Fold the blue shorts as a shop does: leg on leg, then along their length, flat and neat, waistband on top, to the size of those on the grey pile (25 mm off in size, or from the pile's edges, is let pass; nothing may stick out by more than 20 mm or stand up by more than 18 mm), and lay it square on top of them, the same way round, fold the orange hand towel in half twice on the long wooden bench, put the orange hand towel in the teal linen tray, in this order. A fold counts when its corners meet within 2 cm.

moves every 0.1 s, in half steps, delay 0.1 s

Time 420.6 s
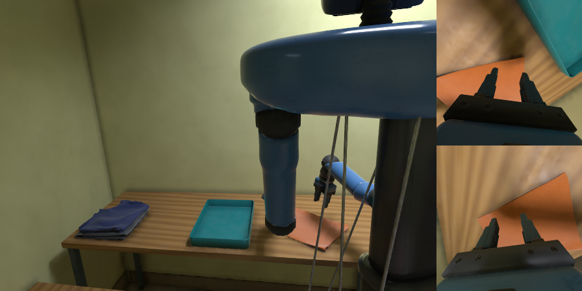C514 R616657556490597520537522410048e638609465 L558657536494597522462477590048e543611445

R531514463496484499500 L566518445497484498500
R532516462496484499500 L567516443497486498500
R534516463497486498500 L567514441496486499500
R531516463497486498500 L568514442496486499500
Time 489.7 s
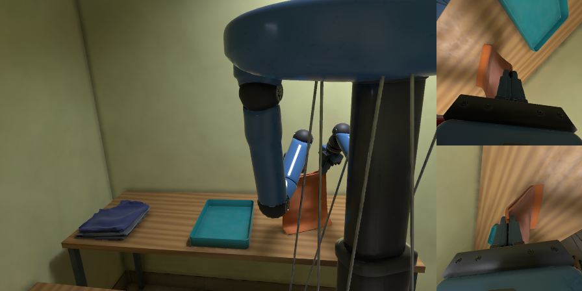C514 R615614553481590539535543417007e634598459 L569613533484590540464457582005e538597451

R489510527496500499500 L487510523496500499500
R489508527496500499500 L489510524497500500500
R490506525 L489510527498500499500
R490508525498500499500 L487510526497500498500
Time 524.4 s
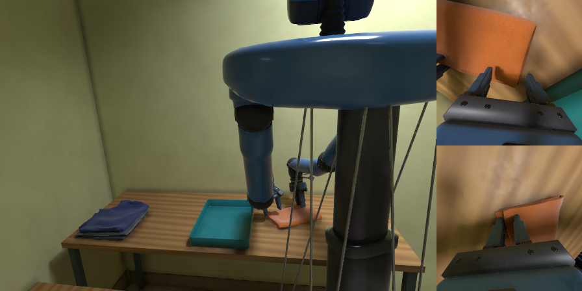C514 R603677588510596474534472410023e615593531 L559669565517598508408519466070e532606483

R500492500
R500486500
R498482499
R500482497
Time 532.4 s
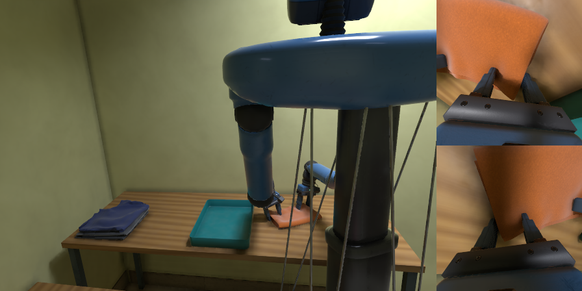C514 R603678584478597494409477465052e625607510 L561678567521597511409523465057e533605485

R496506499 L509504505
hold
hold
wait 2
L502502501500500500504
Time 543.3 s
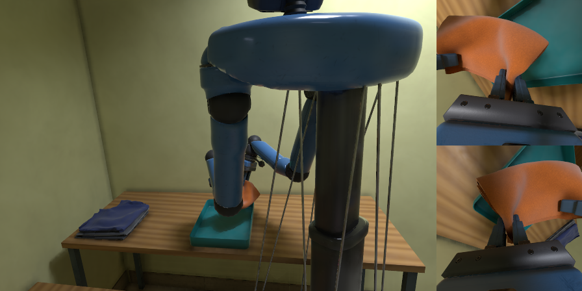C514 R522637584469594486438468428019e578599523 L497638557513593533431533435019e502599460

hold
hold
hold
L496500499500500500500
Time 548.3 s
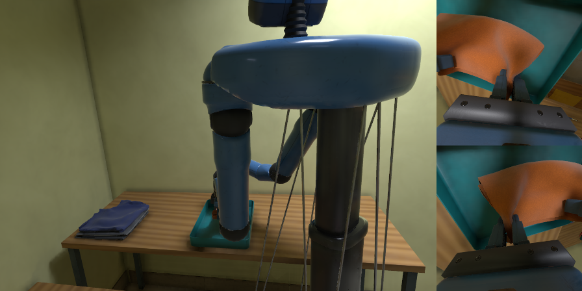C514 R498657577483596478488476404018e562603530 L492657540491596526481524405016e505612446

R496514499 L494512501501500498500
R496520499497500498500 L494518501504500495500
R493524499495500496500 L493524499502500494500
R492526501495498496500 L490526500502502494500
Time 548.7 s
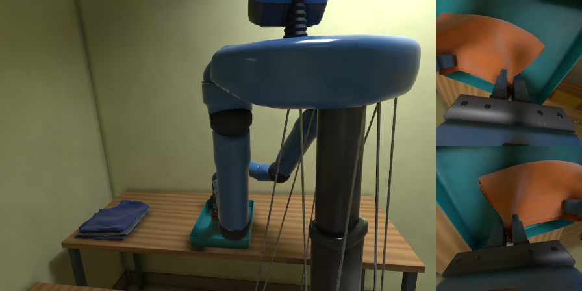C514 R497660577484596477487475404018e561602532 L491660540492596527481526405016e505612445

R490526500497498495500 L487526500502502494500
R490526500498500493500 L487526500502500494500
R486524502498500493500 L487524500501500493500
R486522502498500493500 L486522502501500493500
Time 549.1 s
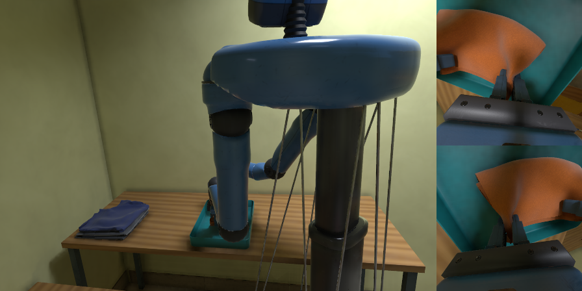C514 R495665577488596474487472405018e556598535 L489666540496596528481527406016e504612445

R485518503499500494500 L486518502501500493500
R488516503499500494500 L486516502501498493500
R490510503 L490510500
R494506501500500497500 L494506498500500497506
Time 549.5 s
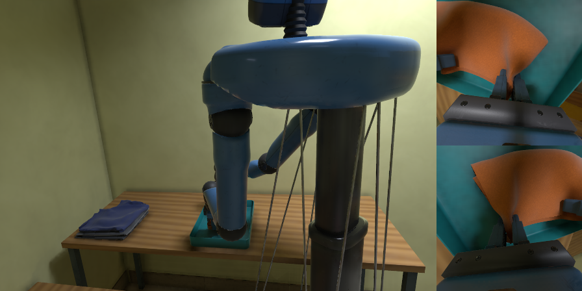C514 R492671578493596472485471405018e550593539 L486671541502596529484529406016e503612446

L498502499
hold
hold
hold
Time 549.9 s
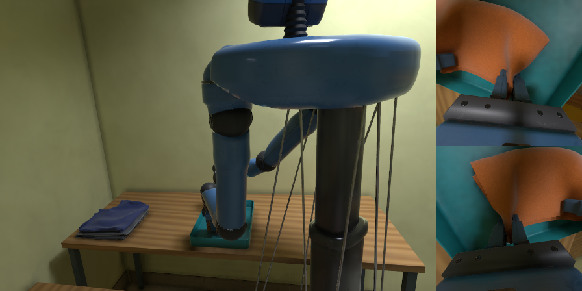C514 R491672578494596472485471405018e549591540 L485672540503596529484529406016e503612446

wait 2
R500500500500500500540 L500500500500500500540
R500500500500500500540 L500500500502500501540
R500498500500500500540 L500498500502500501540
R500498500500500500540 L501498498500500500540
R500500500500500500540 L501500498500500500540
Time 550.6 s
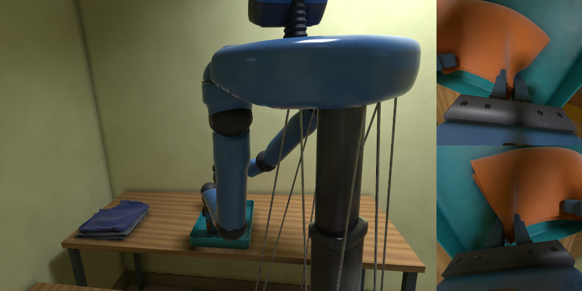C514 R491672578494596472485471405031e549591540 L485672541503596529483529406025e503612446

R500500500500500500540 L500500500500500500540
R500498500500500500536 L500500500500500500540
hold
hold
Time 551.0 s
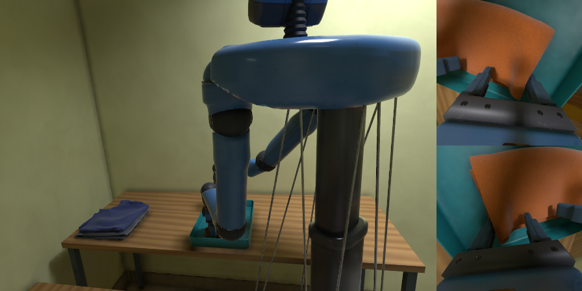C514 R491672578494596472485471405070e549591540 L485672541503596529483529406082e503612446

hold
hold
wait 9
R499496502 L500496497
R499490504 L498490496
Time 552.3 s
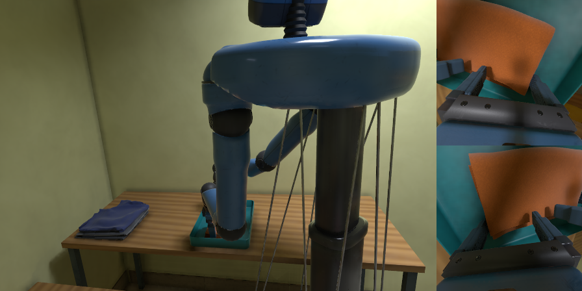C514 R491672578494596472485471405094e549591540 L485672540503596529483529406093e503612446

R501482508 L497482490
R504474511 L498476486
R503468515 L498468483
R502466520 L498464483
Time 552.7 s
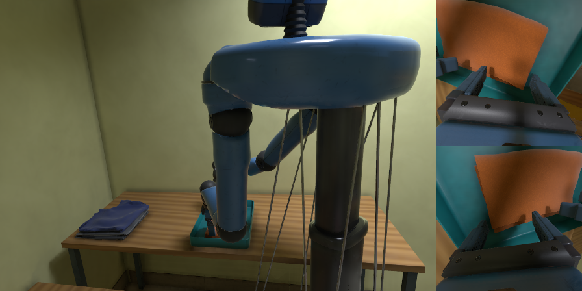C514 R491667580494596472485471405093e549591541 L484667538503596529483529406093e503613444

R500464520 L498464483
R499464517 L497462485
R498464519 L497462488
R500464520 L497464488
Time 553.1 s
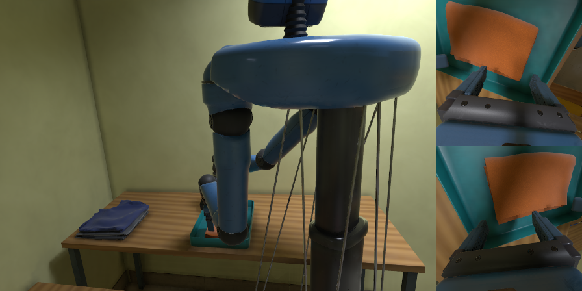C514 R491659584494596472485472405093e549590543 L484659535503596529483529406093e504613441

R499466517 L496468489
R499474514 L497474490
R497482510 L498482493
R497488508 L499488494
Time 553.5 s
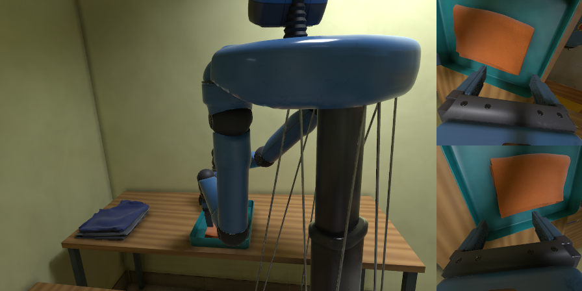C514 R491653588494596472485472405093e548588545 L483653533503596529483529406093e504613440

hold
hold
L500500500
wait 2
R506500499 L506500499 B501501500
R514500498 L511500499 B503503501
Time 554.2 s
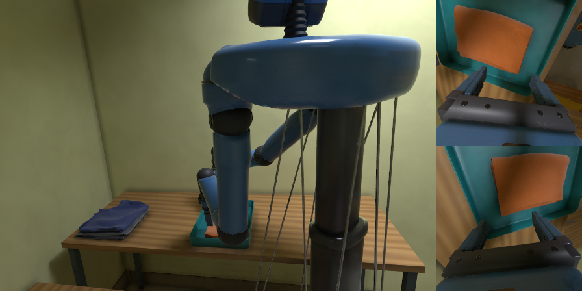C514 R490652589494596472485471405093e547587546 L483651532503596529483529406093e504613440

R520500498 L517500498 B506505502
R521500499 L521500499 B508506503
R527500498500502500500 L526500500 B510508503
R532500498 L528500499498502499500 B511509503
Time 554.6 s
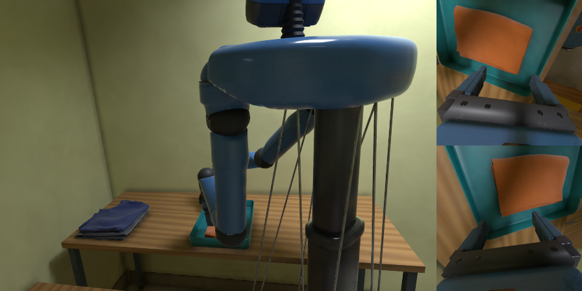C514 R491652588494596472485472405093e547590545 L483651532502596529484529406093e502613440

R534500496 L530498498 B511509503
R532500498 L530498498501502498500 B510508503
R530500498500502500500 L530500498 B509508503
R527500498 L525500497 B508507503
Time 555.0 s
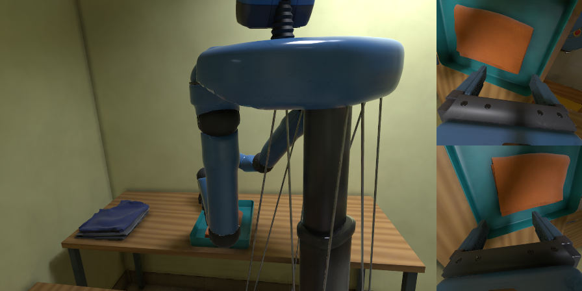C514 R491652589494596472485472405093e546594544 L483651532503596529484529406093e497613439

R520498498 L518500496 B506505502
R512500497 L511500499 B504503501
hold
hold
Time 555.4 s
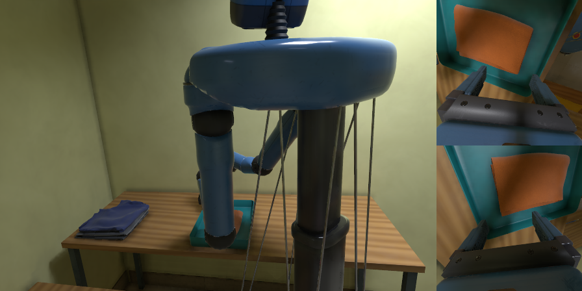C514 R490652588494596472485472405093e544597542 L483652532503596529484529406093e494613438

hold
hold
R500498500
hold
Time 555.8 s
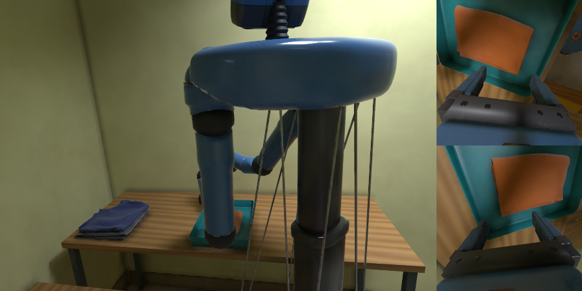C514 R491652589494596472485472405093e544597543 L483651532503596529484529406093e494613438

hold
hold
hold
R500498497500496500460
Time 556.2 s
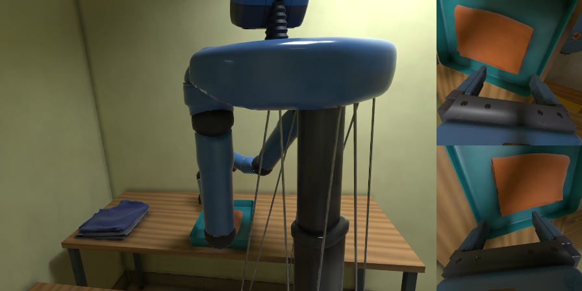C514 R491652589494596472485472405093e544597543 L483652532503596529484529406093e494613438

R498500496500492500460
R498500493500484500460
R496500492500478500460
R494502488500472500460
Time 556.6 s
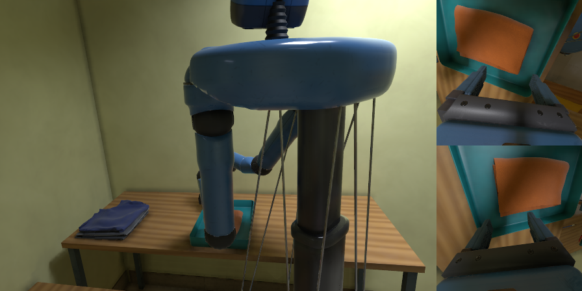C514 R490652588496596472494471404068e544596543 L483652532503596529484529406093e494613438

R494504488501468498469
R496506489501466498500
R496506489500466500500
R496506489500466500500
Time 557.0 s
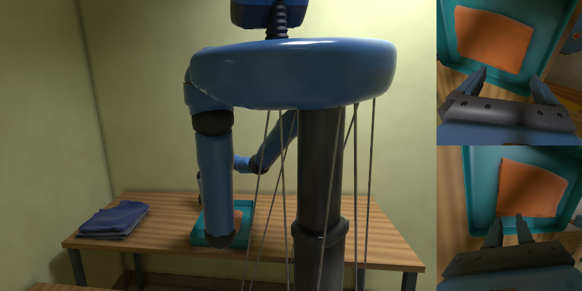C514 R489653585504596472517472406030e541595542 L483652532503596529484529406093e494613438

R496508492500468500500
R496508492502468501500
R498508493503466500500
R499510494501466498500
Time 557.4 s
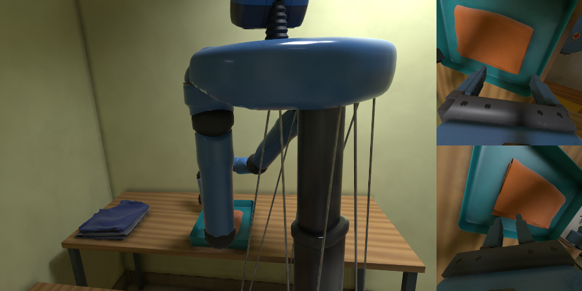C514 R488655583510596475540472413030e538594542 L483652532503596529484529406093e494613438

R500512497500466500500
R500512497500466500500
R500510497500468500500
R501510498500468500500
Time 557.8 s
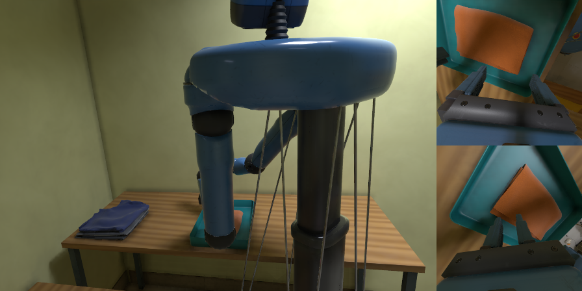C514 R488657583517596478562472426030e536594541 L483652532503596529484529406093e494613438

R501512498501466498500
R502514501503466500500
R500516503502468501500
R502518501500468500500
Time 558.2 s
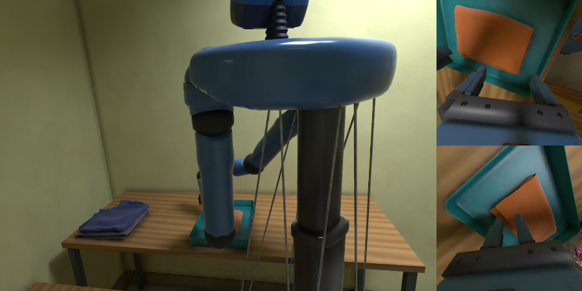C514 R488660583522596483576473442030e535593540 L483652532503596529484529406093e494613438

R500520503500466500500
R500524503500466500500
R499524504500468500500
R502522504500470500500
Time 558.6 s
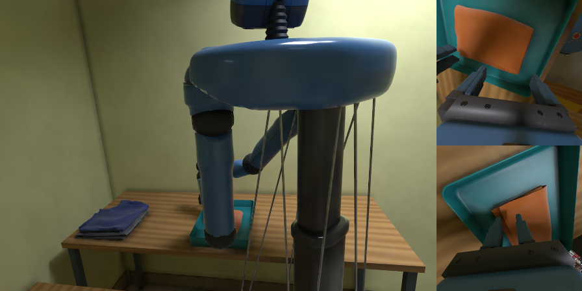C514 R489665583525596489589472463030e533593539 L483652532503596529484529406093e494613438

R502518504500474500500
R502514501500482500500
R499508502502490501500
hold
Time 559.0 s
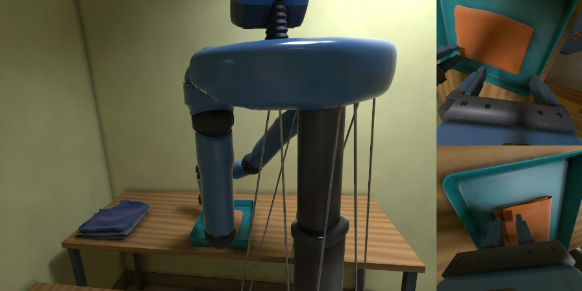C514 R489669584527596494594472482030e533593538 L483652532503596529484529406093e494613438

R500500500500498500500
hold
hold
R502502501
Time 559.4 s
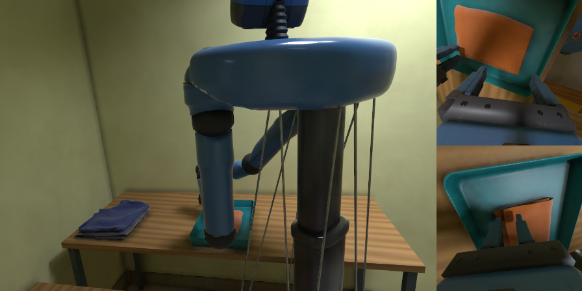C514 R489669584527596495595472483030e533593538 L483652532503596529484529406093e494613438

R502506504
R502508504
R502508504
R502508504
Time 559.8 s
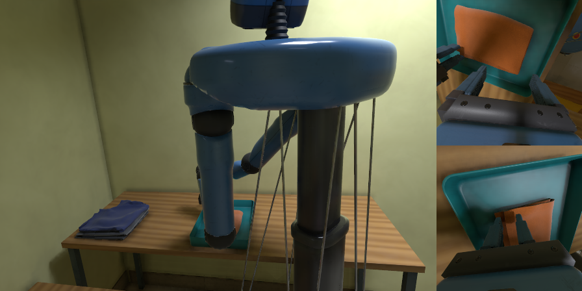C514 R489671585527596495595472483030e532592539 L483652532503596529484529406093e494613438

R499508504
R499508504
R499510502
R500512500
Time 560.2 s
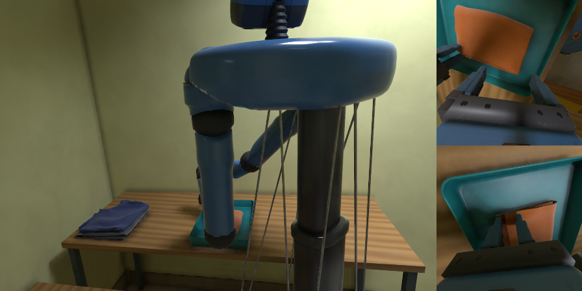C514 R489673586527596495595472483030e531591540 L483652532503596529484529406093e494613438

R500510500
R500506500
R499504502
R499504502
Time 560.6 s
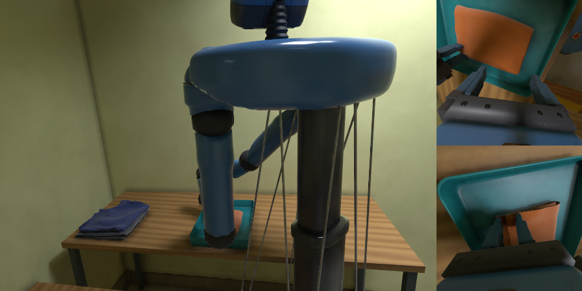C514 R489675586527596495595472483030e530590541 L483651532503596529484529406093e494613438

hold
R500502500
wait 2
R500500500500500500490
R497502500500500500490
